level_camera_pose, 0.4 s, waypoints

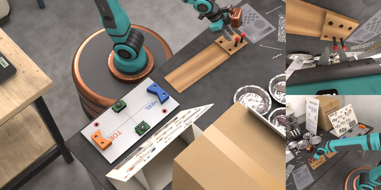R 337 1440 1153, 57 80 -21, 33 1 94, 28. Camera 1528, -3 86 51, 100 4 0
R584860538557580479533501594028

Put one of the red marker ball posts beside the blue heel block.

R593873537557580481531500595028
